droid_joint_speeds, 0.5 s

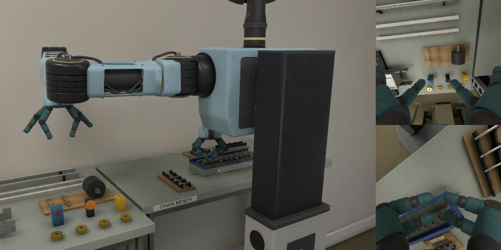R joints 60 27 -86 123 61 -97 36, 303 -31 74, 2 -2 -100, 53 85 -1, 14, tips 19 -15 109, 19 15 109, -19 15 109, -19 -15 109. L joints 89 96 -82 109 -88 97 -83, 372 475 221, 0 0 -100, -11 -99 0, 112, tips 19 92 115, 19 -92 115, -19 -32 131, -19 31 132. Torso joints 765. Base. Camera -739 708 483, 83 -51 -22, -52 -85 1

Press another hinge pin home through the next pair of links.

[-0.08, -0.41, 0.07, -0.36, -0.08, -0.13, 0.67, 0.88, 0.000, 0.000, 0.000, 0.000, 0.000, 0.000, 0.000, 0.000, 0.000, 0.000, 0.000, 0.000, 0.00, 0.00, 0.00, 0.00, 0.00, 0.00, 0.00, 0.00, 0.000, 0.000, 0.000, 0.000, 0.000, 0.000, 0.000, 0.000, 0.000, 0.000, 0.000, 0.000, 0.000, 0.000, 0.000, 0.000]
